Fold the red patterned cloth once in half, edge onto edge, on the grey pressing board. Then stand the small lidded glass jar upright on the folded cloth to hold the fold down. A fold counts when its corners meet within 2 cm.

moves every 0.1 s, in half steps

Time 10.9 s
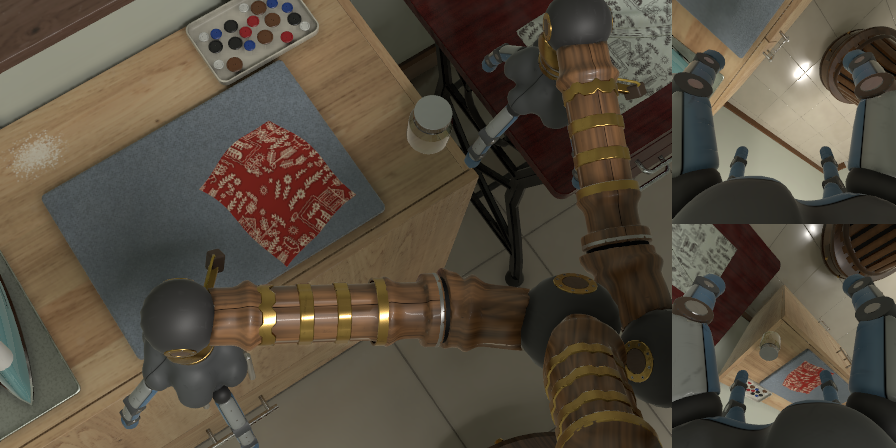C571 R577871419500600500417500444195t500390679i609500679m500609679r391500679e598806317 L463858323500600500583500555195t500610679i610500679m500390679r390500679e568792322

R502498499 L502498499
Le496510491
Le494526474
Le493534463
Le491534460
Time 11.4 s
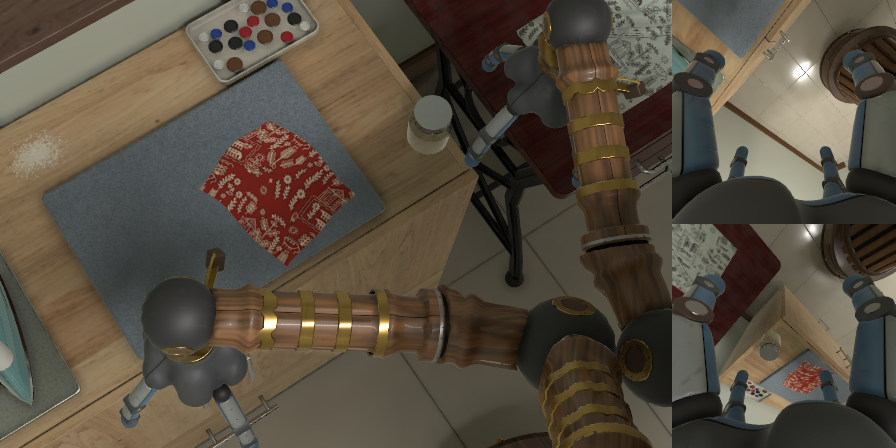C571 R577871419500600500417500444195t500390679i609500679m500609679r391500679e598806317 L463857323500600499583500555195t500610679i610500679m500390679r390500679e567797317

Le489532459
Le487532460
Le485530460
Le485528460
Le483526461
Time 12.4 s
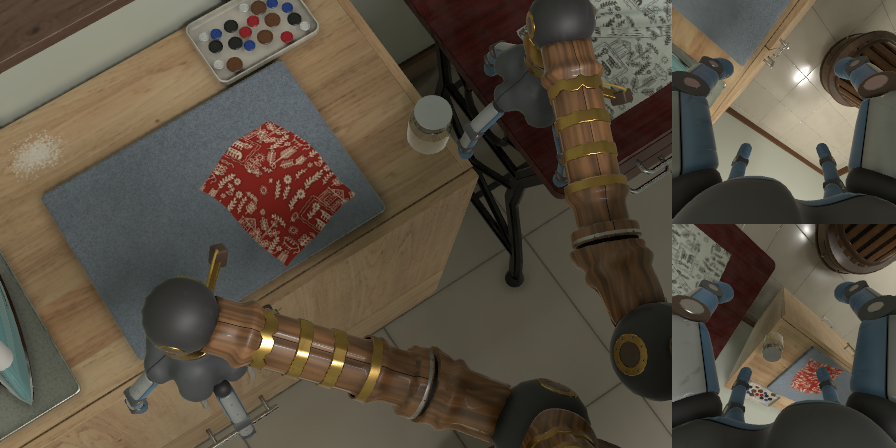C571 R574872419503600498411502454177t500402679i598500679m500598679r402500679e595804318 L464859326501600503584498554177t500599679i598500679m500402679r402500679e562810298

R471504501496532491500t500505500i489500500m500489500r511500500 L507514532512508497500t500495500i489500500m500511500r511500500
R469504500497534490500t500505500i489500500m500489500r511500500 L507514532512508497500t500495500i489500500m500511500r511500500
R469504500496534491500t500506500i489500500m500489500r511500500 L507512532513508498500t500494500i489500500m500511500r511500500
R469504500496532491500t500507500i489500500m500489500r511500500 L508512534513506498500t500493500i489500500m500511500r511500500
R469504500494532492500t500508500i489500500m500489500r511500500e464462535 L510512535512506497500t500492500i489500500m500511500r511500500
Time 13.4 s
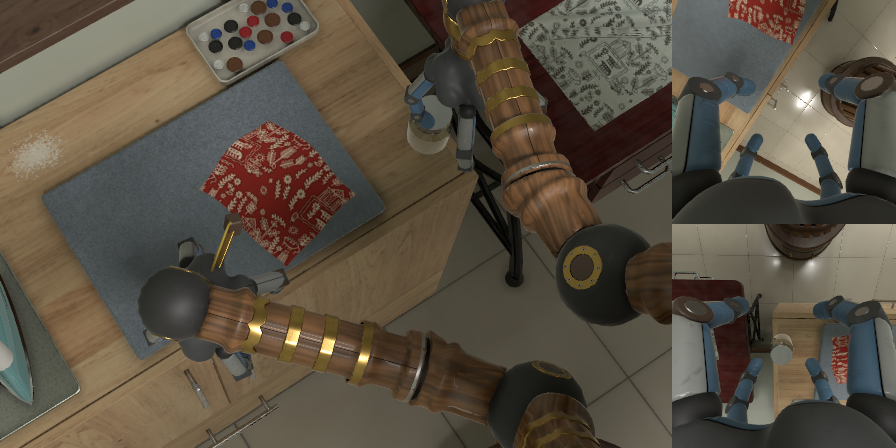C571 R554875419512597480403516520119t500426679i564500679m500564679r436500679e578786335 L468868347510596524591481538118t500574679i564500679m500437679r437500679e561808302

R468504498491532495500t500509500i488500500m500488500r512500500 L512512534512506497500t500490500i488500500m500512500r512500500
R465504497491534495500t500511500i487500500m500487500r513500500 L512510534510506497500t500488500i488500500m500512500r512500500
R465504497492534497500t500512500i487500500m500487500r513500500 L512510534510506497500t500488500i487500500m500513500r513500500
R465504497491534500500t500512500i487500500m500487500r513500500 L514512533512506497500t500488500i488500500m500512500r512500500
R465502497491534500500t500513500i494500500m500494500r506500500 L513512531511506495500t500487500i494500500m500506500r506500500
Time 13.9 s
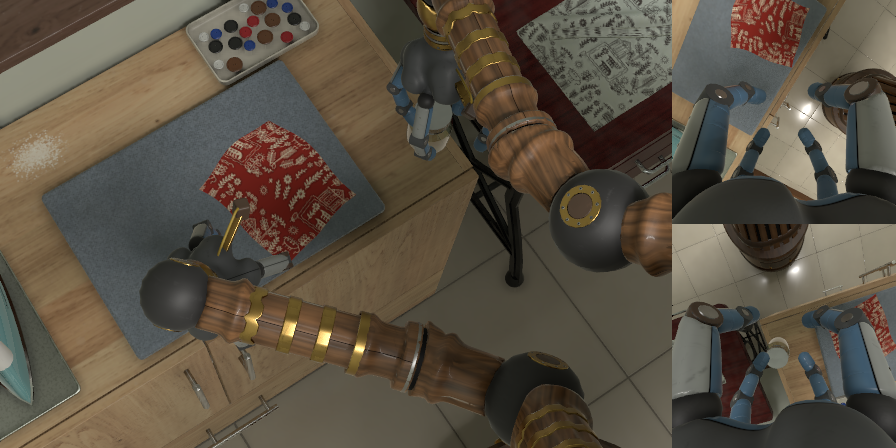C571 R545877419508595469414523545087t500441679i548500679m500548679r452500679e575778347 L470871356515594532592475531085t500558679i547500679m500453679r453500679e560807304

R465502497490534498500t500513499i495500499m500495499r505500499 L514510533509506496500t500487500i495500500m500505500r505500500
R466504494489532501500t500513499 L514510533510506497500t500494499i497500499m500503499r503500499
R468504493489534501500t500504498i490500497m500490497r510500497 L516510532510506497500t500492497i485500495m500515495r515500495
R468502489490534503500t500499500i499500500m500499500r501500500 L516510532509506496500t500496500i499500500m500501500r501500500
R468502484490534503500t500500501 L517510534509506496500t500494499i493500498m500507498r507500498e483496506
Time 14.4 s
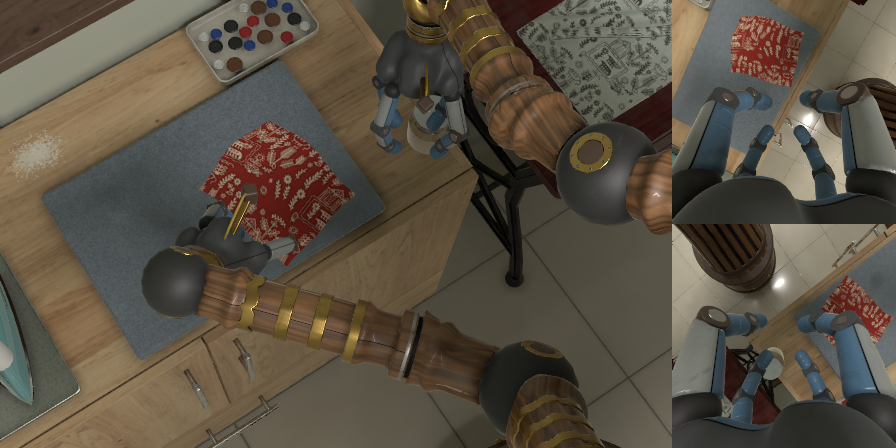C571 R533878417496590458435530570066t500454678i540500678m500540678r460500678e577773358 L474875368522589539592468522060t500543678i537500677m500463677r463500677e559805306

R468504484490534503500t500511497i489500496m500489496r511500496 L516510532509506496500t500503501i506500502m500493502r493500502
R466504485491534504500t500500501i502500501m500502501r498500501 L515510531509506496500t500500501
R466504485491534504500t500499501i501500501m500501501r499500501 L516510532509506496500t500500501
R465504488491534504500t500497502i507500503m500507503r493500503 L516510532509506496500i503500501
R463502492491534504500 L516510532509506496500
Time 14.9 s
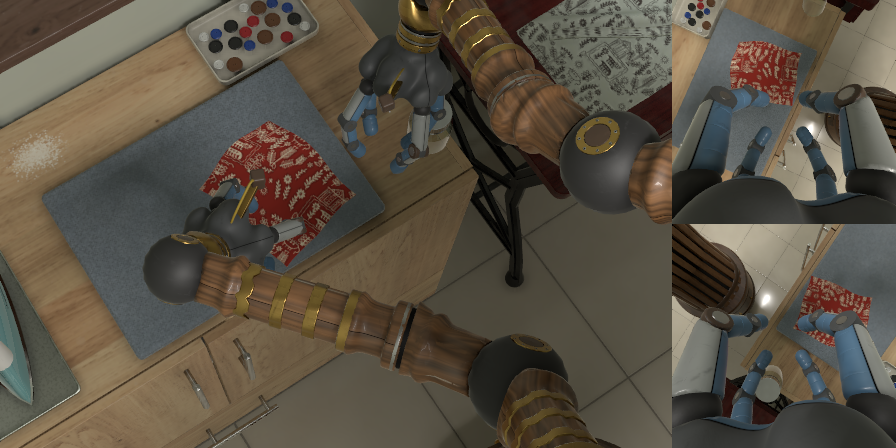C571 R522880413479586453460536584065t500456679i541500679m500541679r459500679e578772361 L478878377529585545592462513065t500542679i542500679m500458678r458500678e556804308

R460502495490534507500i502500500m500502500r498500500 L517510534507506496500
R456504497491534509500t500501500 L517510534507504496500
R454504498493534508500 L516508532509504496500
R462504499494532505500 L516508528509506496500
R467502496494526505500 L514506524507504496500
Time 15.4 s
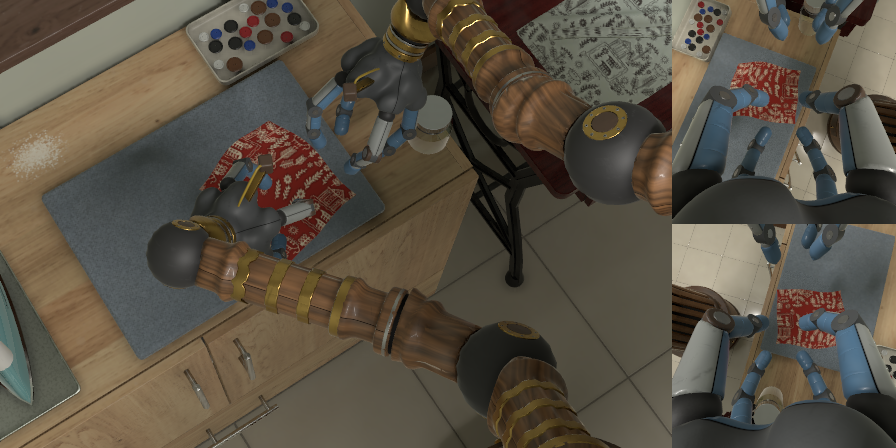C571 R509882413461581456486542590065t500458679i542500679m500542679r458500679e579772363 L482881387535580549590458506065t500542679i542500679m500458678r458500678e552802311

R474502497496520506500 L511504519505502497500
R483500497498516505500 L509502514504502498500
R492498497499510503500 L506500508
hold
hold
hold
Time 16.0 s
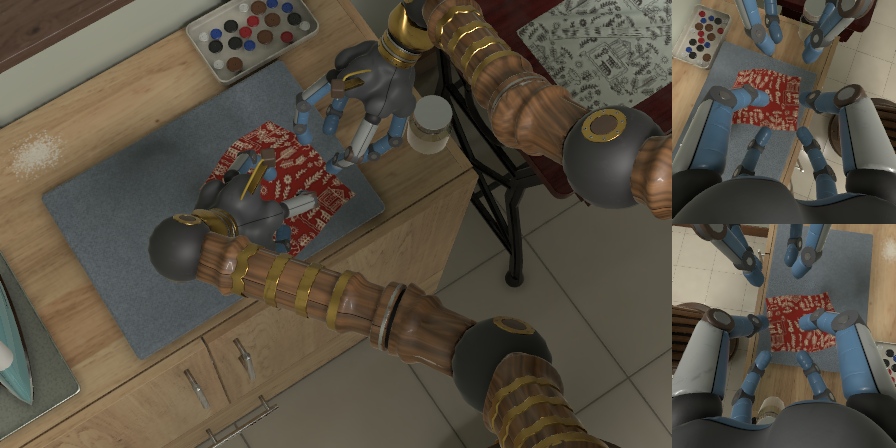C571 R504882414454579459494544590065t500458679i542500679m500542679r458500679e579772362 L484882390536579550590456504065t500542679i542500679m500458678r458500678e551801312

hold
R505496496 L503498496
R507496492 L505498496
R507494492
hold
hold
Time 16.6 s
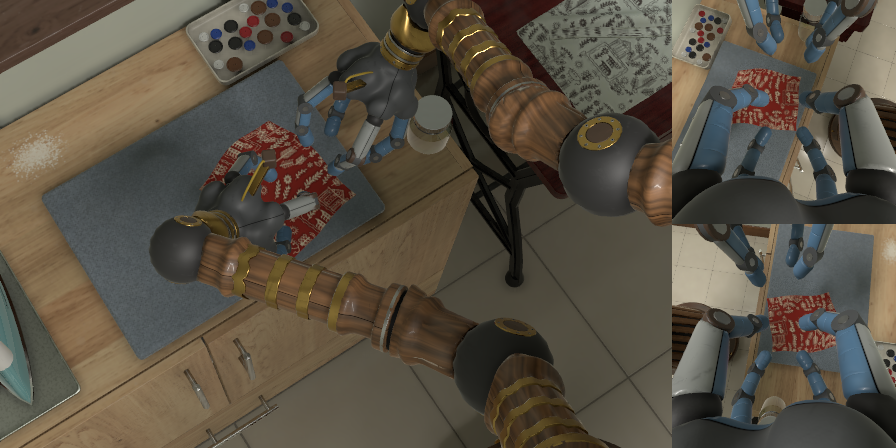C571 R505882413454579459494543590065t500458679i542500679m500542679r458500679e577772360 L484882389536579550590456504065t500542679i542500679m500458678r458500678e551801312

hold
hold
L504496498
Re503498514 Le495500509
Re497502508 Le495506509
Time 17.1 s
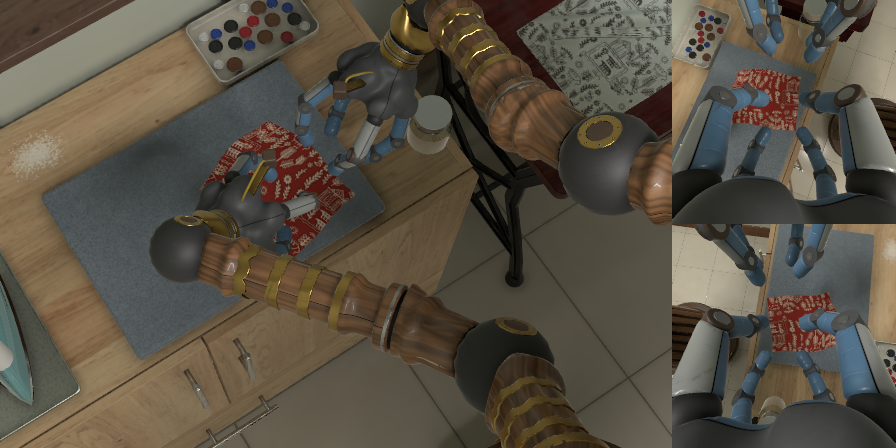C571 R505882413454579459494544590065t500458679i542500679m500542679r458500679e577772360 L484882389536579550590456504065t500542679i542500679m500458678r458500678e552801312

Re495508503 Le495512509
Re491512500 L502496499e497516508
R503494496e490516498 Le498522510
Re489520496 Le498524510
Re489522496 Le498528510
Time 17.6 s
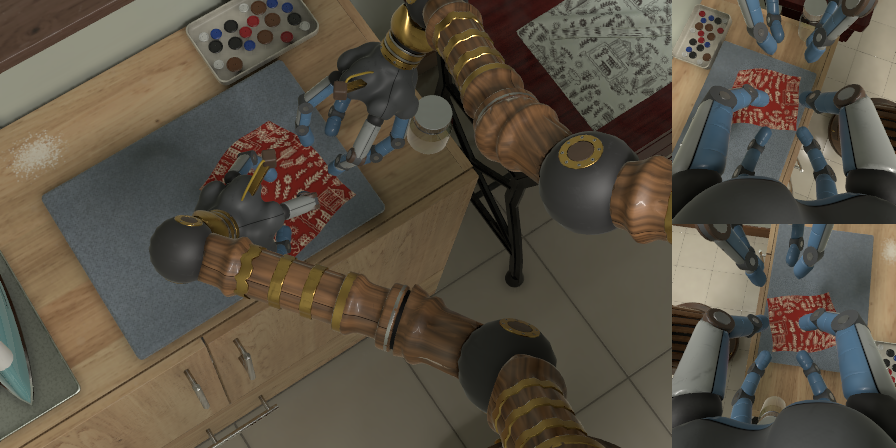C571 R505881413454579459494543590065t500458679i542500679m500542679r458500679e572776356 L484881389536579550590456504065t500542679i542500679m500458678r458500678e554808313

Re488522497 Le499528512
Re488522497 Le500528513
Re490524498 Le500528513
R502498499e491524500 Le497528512
Re492522502 Le497528512
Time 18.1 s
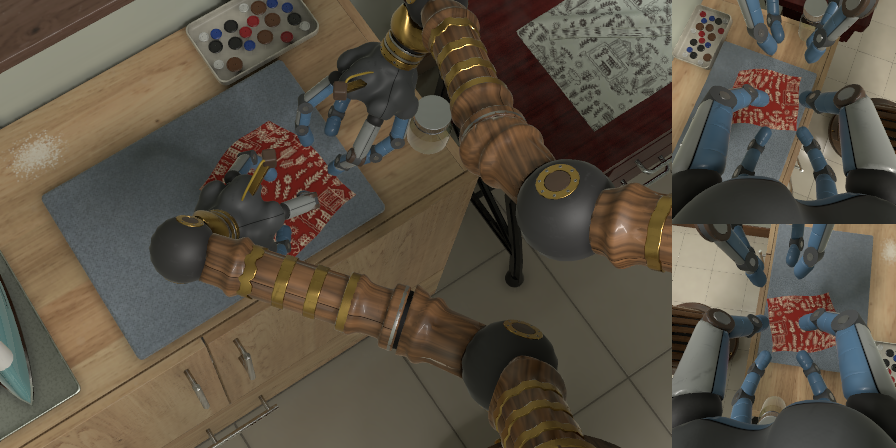C571 R505881413454579459494543590065t500458679i542500679m500542679r458500679e567782350 L484881389536579550590456504065t500542679i542500679m500458678r458500678e556817315

Re491522500 Le497528512
Re491522500 Le497528512
Re492522502 Le495528513
Re493522504 L504500500e495526513
Re495520504 Le495522512
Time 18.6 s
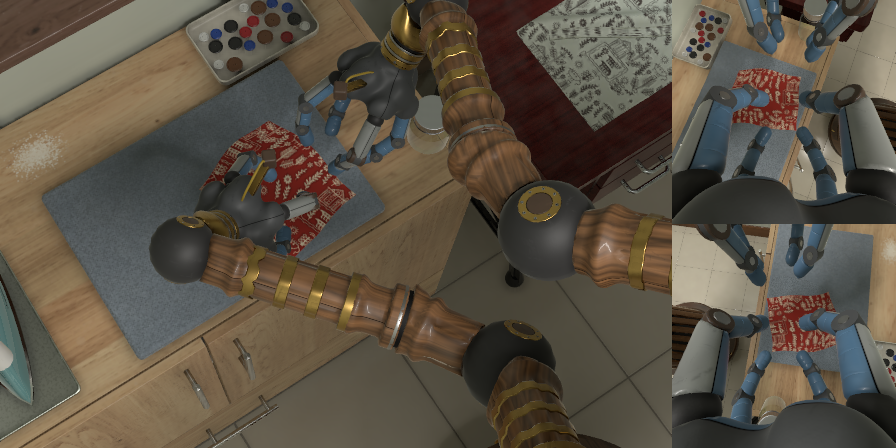C571 R505881413454579459494543590065t500458679i542500679m500542679r458500679e563788347 L484882389536579550590457504065t500542679i542500679m500458678r458500678e557825318

R502500499e499514507 Le494514510
Re501510511
R504500498
hold
hold
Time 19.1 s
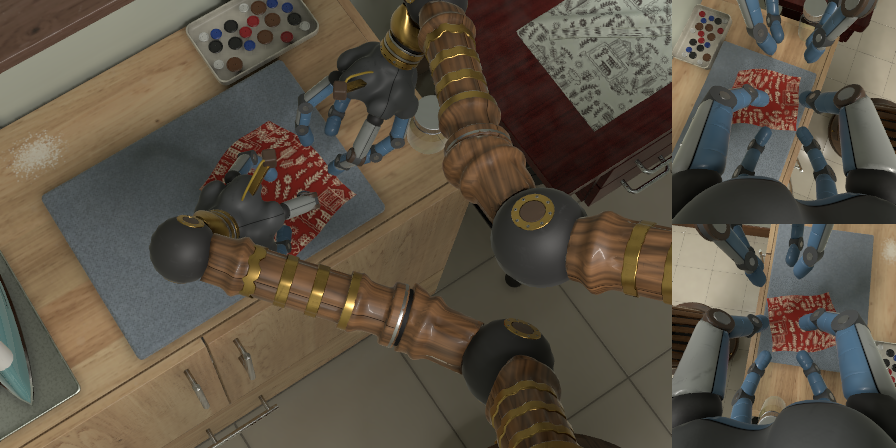C571 R505881413454579459494543590065t500458679i542500679m500542679r458500679e562790346 L484881389536579550590456504065t500542679i542500679m500458678r458500678e557828319

hold
hold
R504508498e505512511 L502508499e493508504
R504522498e505528511 L502522499e493522504
R502538499e506540513 L504538498e493534504
R502548499e507546514 L502548499e494540501
